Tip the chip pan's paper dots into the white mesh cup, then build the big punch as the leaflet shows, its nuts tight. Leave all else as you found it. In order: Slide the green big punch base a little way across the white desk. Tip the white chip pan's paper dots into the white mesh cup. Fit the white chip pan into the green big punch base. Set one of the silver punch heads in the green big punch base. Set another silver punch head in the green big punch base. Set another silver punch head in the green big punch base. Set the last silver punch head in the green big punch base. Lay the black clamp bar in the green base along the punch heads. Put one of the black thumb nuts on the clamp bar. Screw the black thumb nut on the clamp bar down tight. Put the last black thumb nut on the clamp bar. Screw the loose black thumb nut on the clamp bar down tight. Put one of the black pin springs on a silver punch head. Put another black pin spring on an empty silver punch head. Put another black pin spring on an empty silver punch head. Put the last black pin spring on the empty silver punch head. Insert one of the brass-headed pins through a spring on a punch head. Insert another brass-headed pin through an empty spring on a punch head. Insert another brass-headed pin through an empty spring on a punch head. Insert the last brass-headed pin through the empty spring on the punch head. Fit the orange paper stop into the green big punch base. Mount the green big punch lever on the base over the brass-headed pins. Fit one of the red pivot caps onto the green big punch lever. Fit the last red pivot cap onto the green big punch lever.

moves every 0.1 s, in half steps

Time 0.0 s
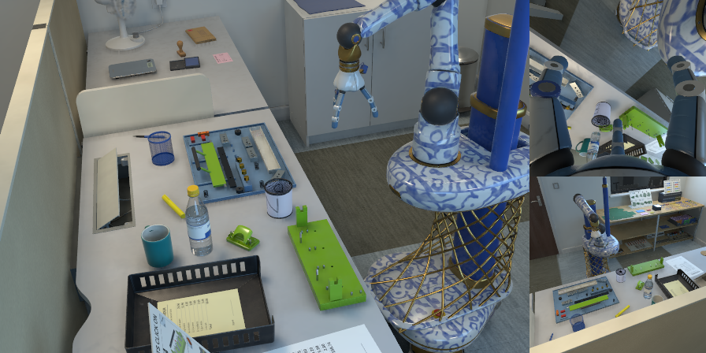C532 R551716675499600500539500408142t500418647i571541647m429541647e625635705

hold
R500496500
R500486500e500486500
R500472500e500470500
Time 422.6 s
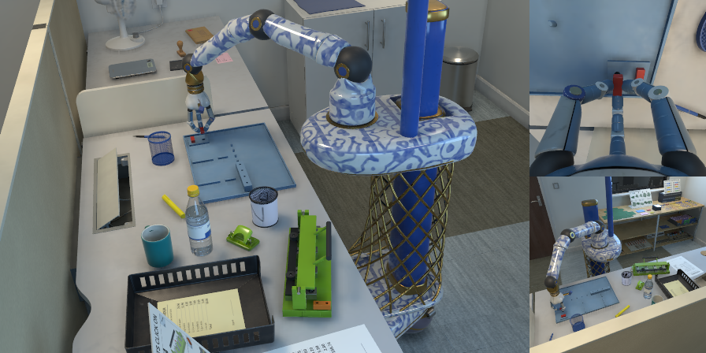C532 R424760749500600500404500527013t500485646i512508646m487507646e490657722

R500482500
R500488500i492494496
hold
hold
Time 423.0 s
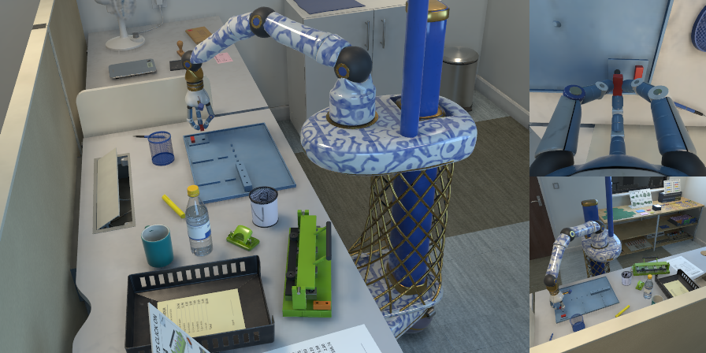C532 R424757749500600500404500527013t500485646i512507646m487507646e490655721

B501500500
B507503500
R500498500 B516509500
B523513500
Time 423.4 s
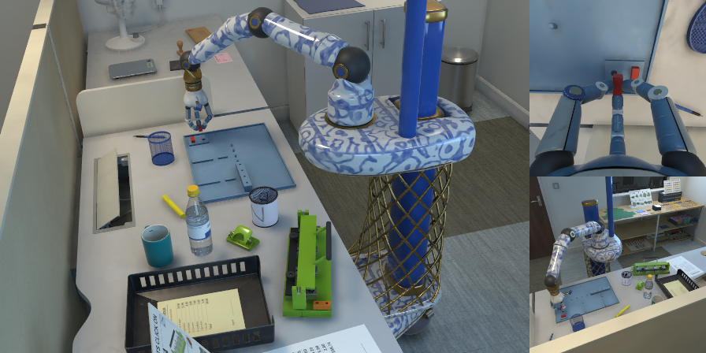C532 R421757747500600500404500527013t500485646i512507646m487507646e487655719

B523513500
B516509500
hold
hold
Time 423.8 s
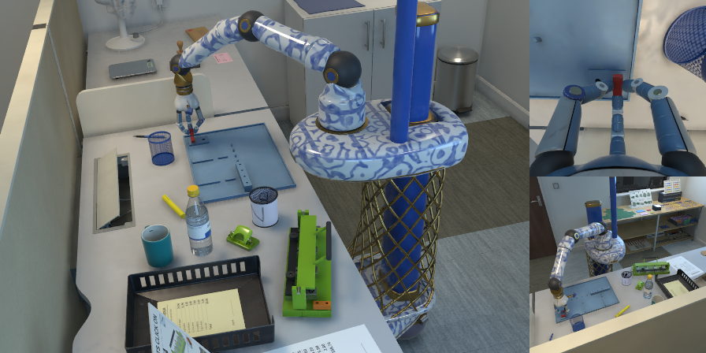C532 R415757741500600500404500527013t500485646i512507646m487507646e481655714

Ri492493495m506496497
hold
hold
hold
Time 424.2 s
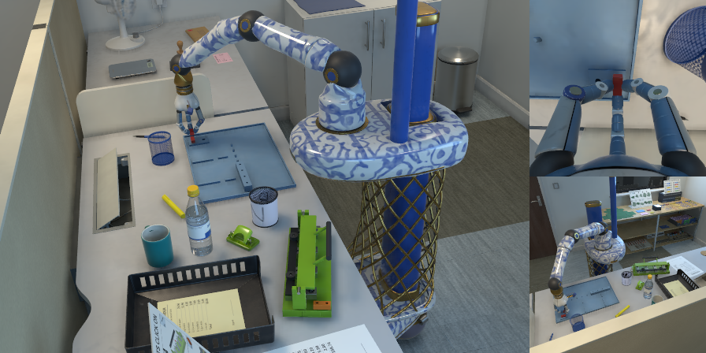C532 R415757741500600500404500527013t500485646i513507646m487507646e481655714

R507498485500498500500
R514498465500494500500
R526494434500490500500
R536492410500486500500
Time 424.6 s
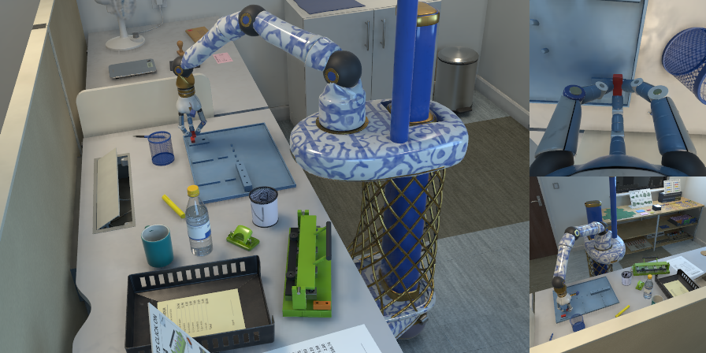C532 R418757734500600500403500523013t500485646i513507646m487507646e482648712

R543490392500482500500
R545490388499482498500t500509496i490492494m508494496
R545492388499482498500t500510495i489491493m509494495
R545492388499482498500m510493495
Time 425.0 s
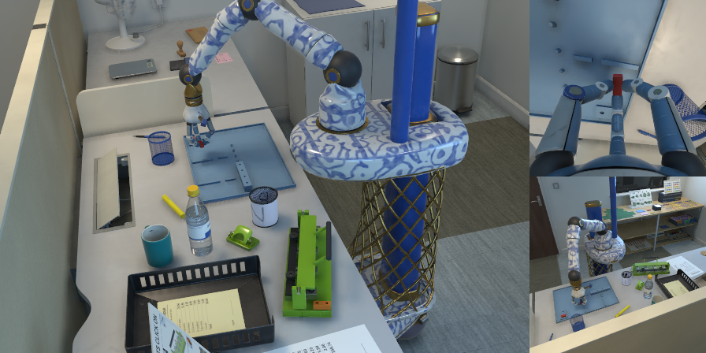C532 R426755714500600501401500512013t500485646i512507646m487507646e484634703

R545492385499482498500t500509496i491492494m508495496e503454453
R545492385499482498500t500510495i489492493m509494495e501460450
R545492388499480498500i488491493e499464444
R544492387499480498500e500466438
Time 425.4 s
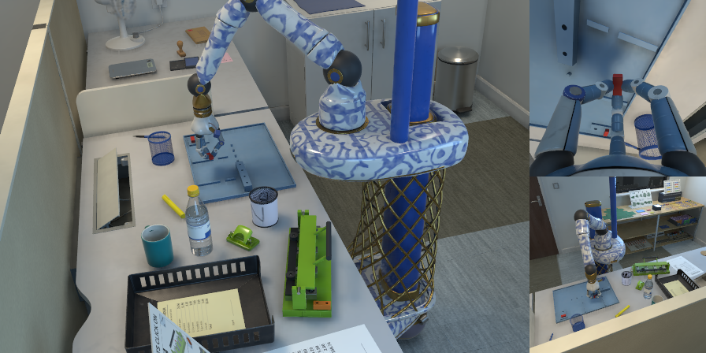C532 R437753686500600501400500496012t500485646i512507646m487506646e484624691

R544492387499482498500i489491493e499470434
R545492385500482497500t500509496i491492494m508495496e499474431
R545490385502482499500t500510495i490491493m509495495
R545492388500482500500t500507496i493493495m505497497
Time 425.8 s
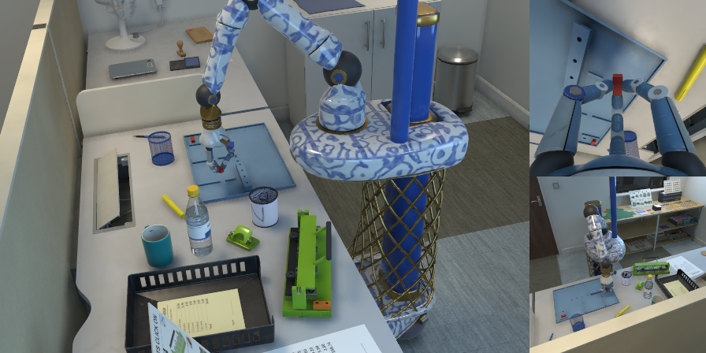C532 R447752662500600502402500483012t500485646i512507646m487506646e484618676

R544492387499482498500t500507497
R543492389499482498500i492493495m506496497
R544492387499482498500i493493496m505497498
R544492387500482500500
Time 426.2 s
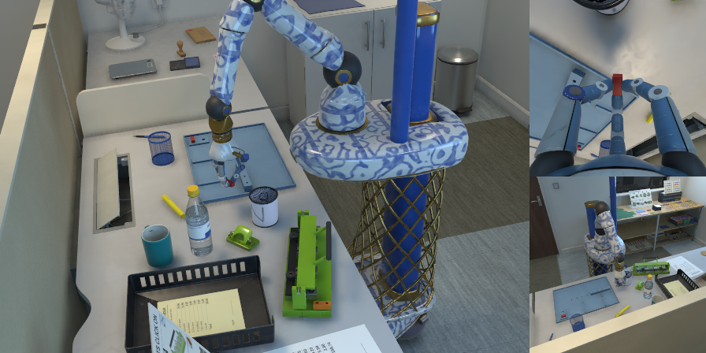C532 R456750637500600501405500469013t500485646i513507646m487506646e485615659

R545492388500482500500
R545494388500480500500e511500437
R545494388500482500500e511504440
R543492389499482498500e514506438
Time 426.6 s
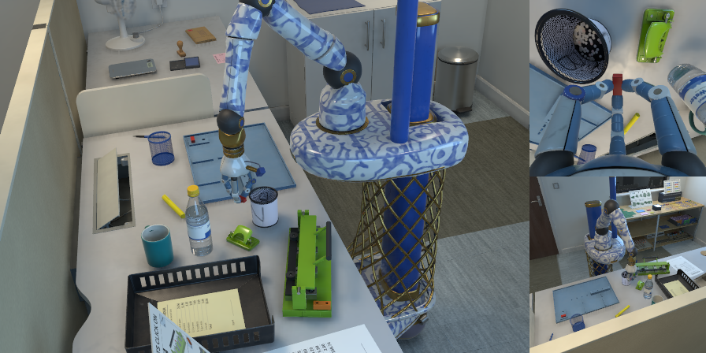C532 R466749613499600502410500457013t500485646i513507646m487507646e488614644

R544492387499482498500e516508437
R544492387500482500500e515512439
R544492387500482500500
R545492388500480500500
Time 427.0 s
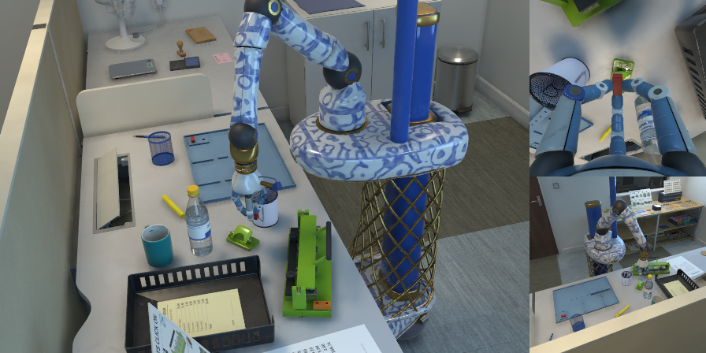C532 R474747592500600502416501446013t500485646i513507646m487507646e492617630

R543492389498480501500
R544492387498482501500
R544492387500482500500
R545494388500482500500t500508496i491493495m506496497
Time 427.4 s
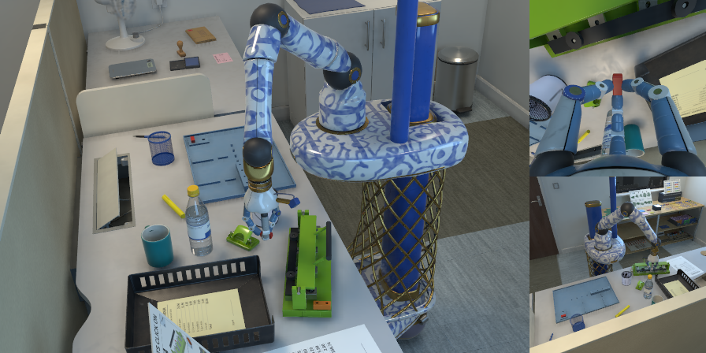C532 R485745565499600503425501434013t500485646i513507646m487507646e495623617

R545494388498482501500
R544492387498482501500t501510496i489492494m508495496e518546443
R545492385498482501500t501510495i489491493
R543494389498482501500i488491493m509495495
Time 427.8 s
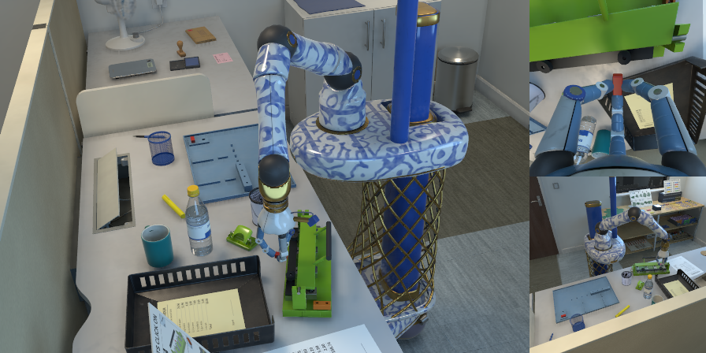C532 R494744541499600503434501425012t500485646i513507646m488506646e500633604

R541494396497482500500t501510495
R536494410497486500500t501510495
R524494435498490501500t501510495
R516498461498494501500
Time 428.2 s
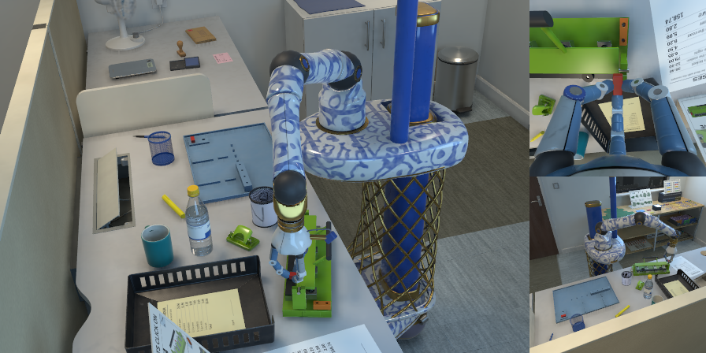C532 R502743522499600503443502418012t500486646i513507646m488506645e506644593

R505498484t501509496i490492494m506496497
Rt501507496i492493495m504498498
hold
hold
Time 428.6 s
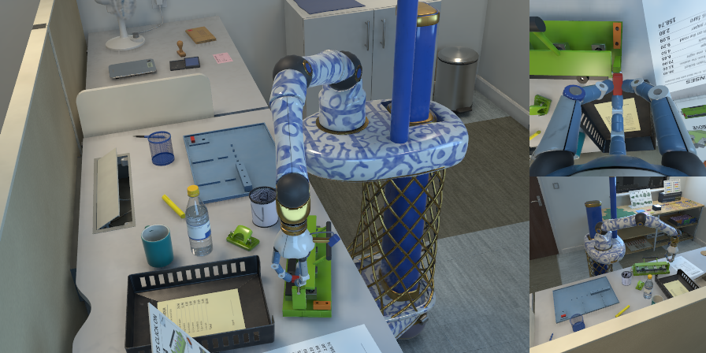C532 R503742519499600502444501417012t500485646i513507646m488507646e507646592

R500500500
hold
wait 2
R501506504498502501500t501508496i491492494m505497497
R500514507497502502500t501509496
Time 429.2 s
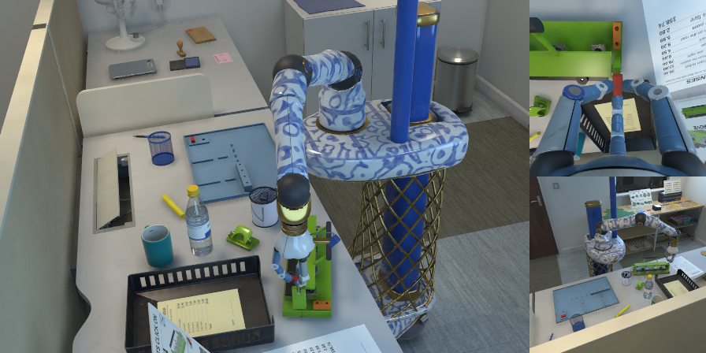C532 R503743520498600502443500418012t500485646i513507646m488506646e507645592

R501512504497502502500t501509496m506497497
Rt501509496i490491494
Rt501509496
Rt501509496i490491493m506496497
Rt501510496m507496497
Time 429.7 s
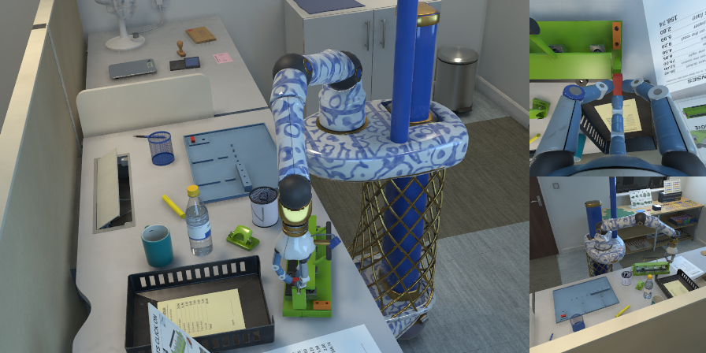C532 R503745520497600500442499418012t500485646i513507646m488506645e507645592

Rt501510496i489491493
Rt501510495
Rt501510495i489490493
Rt501510495
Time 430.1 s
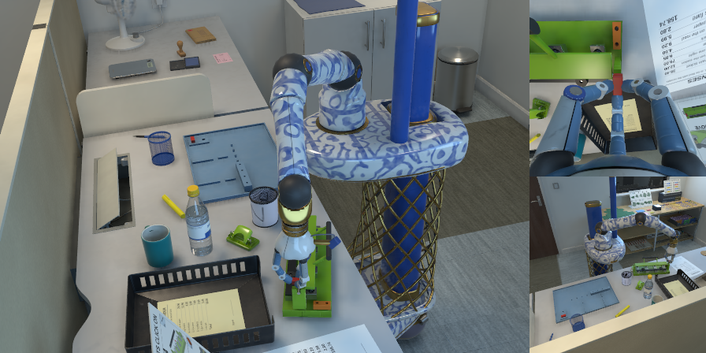C532 R503745520497600500442499418012t500486646i512507646m488506646e507645592

R498502501503500500500t501510495
R498506501504498499500
R500510500503498500500
R500510500t501510495i488490492m508496496
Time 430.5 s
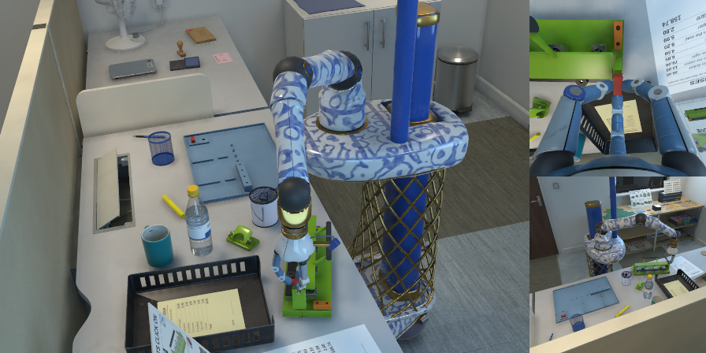C532 R503746520497600502443500418012t500486646i512507646m488506646e508646592

R501510502
R501510502
R500506500
R500502500
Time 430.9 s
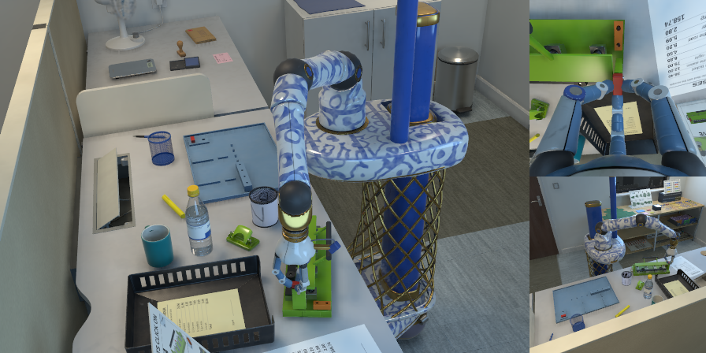C532 R503748520497600502443500418012t500486646i512507646m488506646e508648591

hold
hold
Rt501514493i485487489m512493493
Rt501514493i484488489m514492492
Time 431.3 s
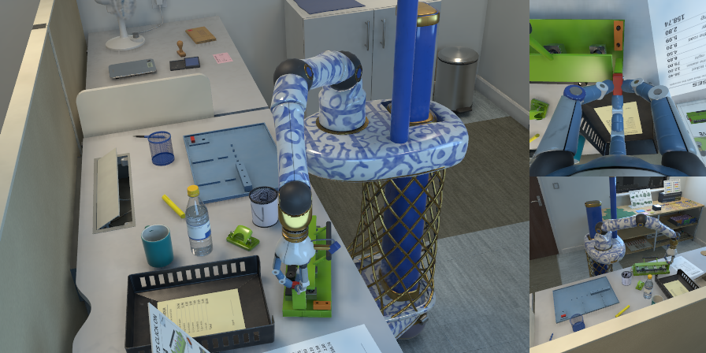C532 R503748520497600502443500418011t500486646i512507645m488506645e508647591

Rt500505498i494496497m505497498
Rt500499500i501500500m499501500
R502500499t500498500i501501500m498501500
Ri501501500m498501500
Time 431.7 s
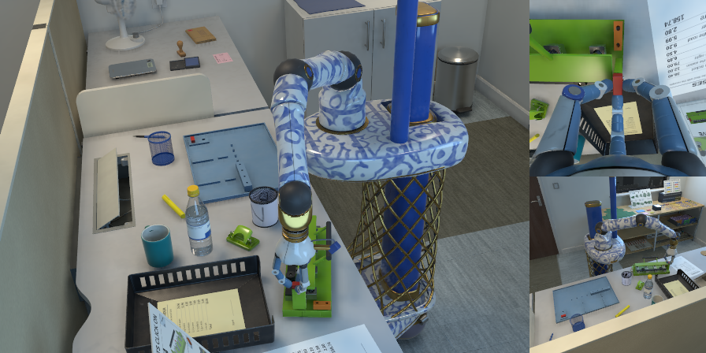C532 R503748520497600502443500418015t500484646i514508646m487507646e508648591

R500500500
R500498500
R500490500
R500482500
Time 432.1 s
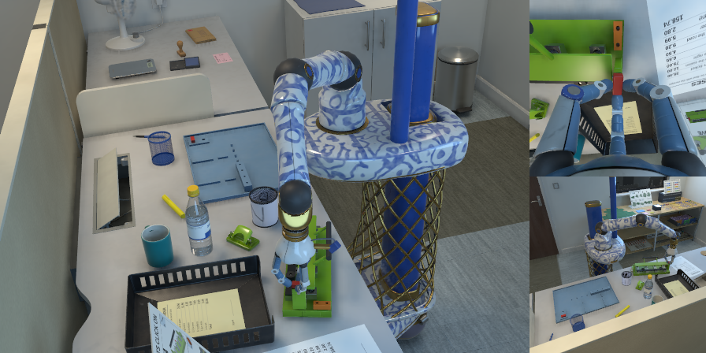C532 R503747520497600502443500418017t500483646i514509646m486507646e508647591

R500478500
R500478500
R500486500
R501494502t500502501i499499501m501500501
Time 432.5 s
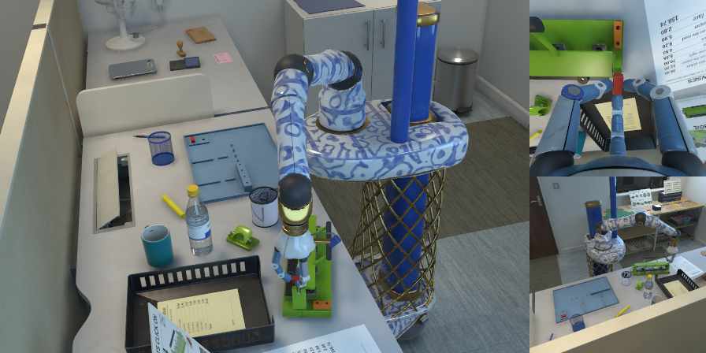C532 R503743520497600502443500418017t500483646i514509646m486507646e508645592

R507500500498500497500t500504501i497498501m503499501
R514500499495500494500t500505500
R512502499t500500499i500500499m505498500
R503504500t500508496i490494494m509495495
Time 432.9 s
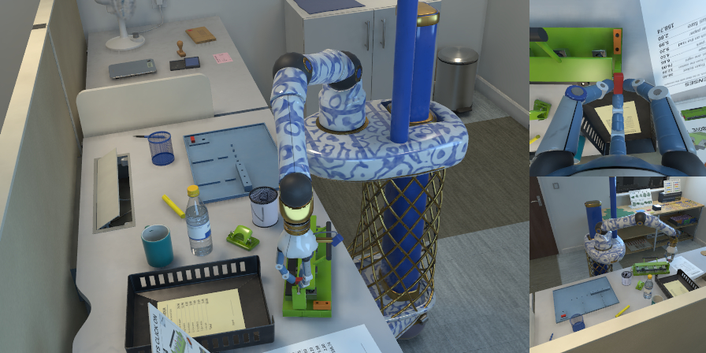C532 R505744520500600500443500418014t500485647i514509647m488507648e507644593

R500510500t500520489i475485483m523486483
R500514500t500529481i466479471m532481471
R500510500t500523486i472482479m525485480
Rt500523486m524486481
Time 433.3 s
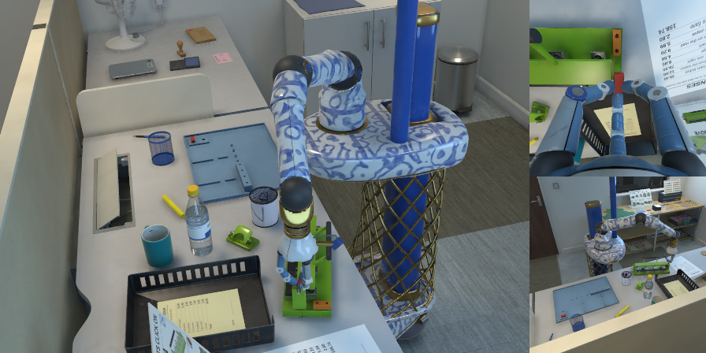C532 R505746520500600500443500418008t500487646i511508646m491505645e507646592

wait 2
R500500500
R500502500
hold
Ri474481479m524487482
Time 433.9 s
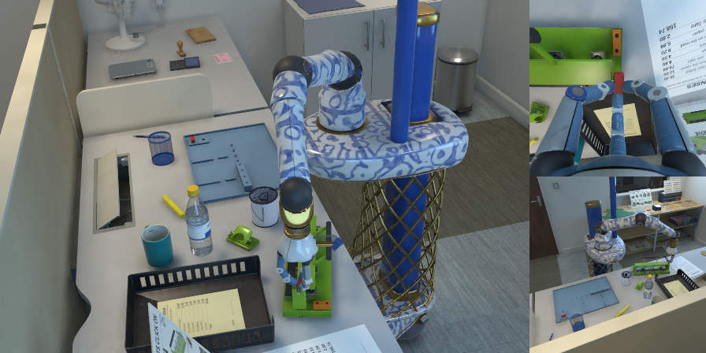C532 R505746520500600500443500418008t500487646i511508646m491505645e507646592

hold
hold
hold
R500502500
hold
